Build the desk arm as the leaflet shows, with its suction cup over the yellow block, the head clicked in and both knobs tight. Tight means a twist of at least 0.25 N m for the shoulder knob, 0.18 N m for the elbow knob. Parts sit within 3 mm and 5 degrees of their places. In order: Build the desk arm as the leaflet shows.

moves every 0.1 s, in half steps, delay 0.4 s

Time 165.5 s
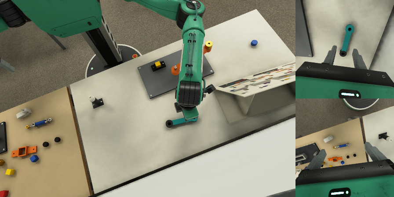C569 R325647337500600500597500523110e240624357 L513698301501600500524500403045e521654393

L500534503
L500522503
L501514501
hold
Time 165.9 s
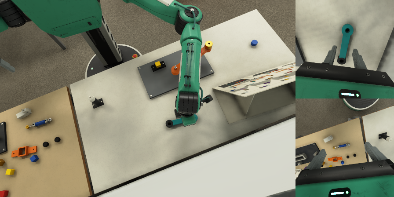C569 R325647337500600500597500523110e240624357 L513711300500600500520500402045e520660393

hold
hold
hold
L500498503
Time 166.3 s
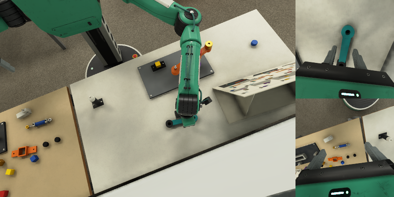C569 R325647337500600500597500523110e240624357 L513715299500600500520500402045e520662393

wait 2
Le500482494
Le503466494
Le503458494
Le502458496
Le499458490
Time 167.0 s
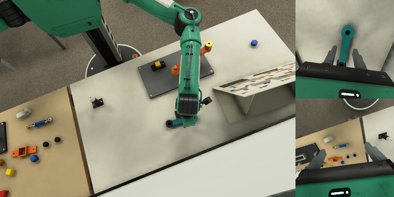C569 R325647337500600500597500523110e240624357 L513715300500600500520500402045e520660393

Le498456491
Le496456490
Le495456488
Re501500499 Le492458488
